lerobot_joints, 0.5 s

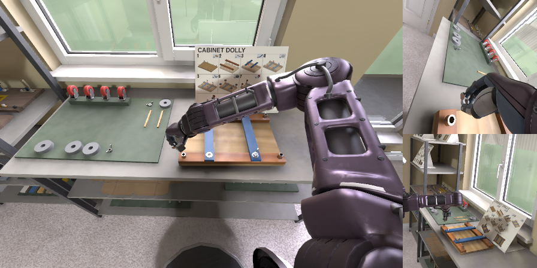R joints 99 35 -120 112 52 -39 60, 492 -27 87, 1 0 -100, 78 63 1, 7, tips 12 29 105, 20 50 106, 5 46 106, -9 35 47, -18 35 43. Torso joints 576. Base. Head -15 49. Camera 127 -22 554, 63 -17 -75, -26 -97 0
{"j1.pos": 99.4, "j2.pos": 34.8, "j3.pos": -119.7, "j4.pos": 112.4, "j5.pos": 51.7, "j6.pos": -39.4, "j7.pos": 60.2, "grip.pos": 8, "thumb_x.pos": 12.4, "thumb_y.pos": 28.8, "thumb_z.pos": 104.6, "index_x.pos": 19.9, "index_y.pos": 50.3, "index_z.pos": 105.5, "middle_x.pos": 4.7, "middle_y.pos": 46.1, "middle_z.pos": 105.6, "ring_x.pos": -8.6, "ring_y.pos": 35.1, "ring_z.pos": 47.0, "little_x.pos": -18.2, "little_y.pos": 35.0, "little_z.pos": 42.7, "t1.pos": 576.2, "forward.pos": 0.0, "left.pos": 0.0, "turn_left.pos": 0.0, "pan.pos": -15.0, "tilt.pos": 48.9}

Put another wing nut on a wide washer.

{"j1.pos": 100.6, "j2.pos": 54.3, "j3.pos": -120.2, "j4.pos": 130.1, "j5.pos": 41.4, "j6.pos": -56.0, "j7.pos": 77.5, "grip.pos": 0, "thumb_x.pos": 13.0, "thumb_y.pos": 45.9, "thumb_z.pos": 98.5, "index_x.pos": 18.1, "index_y.pos": 40.9, "index_z.pos": 102.1, "middle_x.pos": 4.5, "middle_y.pos": 38.4, "middle_z.pos": 101.5, "ring_x.pos": -8.8, "ring_y.pos": 35.3, "ring_z.pos": 46.9, "little_x.pos": -17.9, "little_y.pos": 35.0, "little_z.pos": 42.6, "t1.pos": 579.6, "forward.pos": 0.0, "left.pos": 0.1, "turn_left.pos": 0.0, "pan.pos": -14.9, "tilt.pos": 48.9}
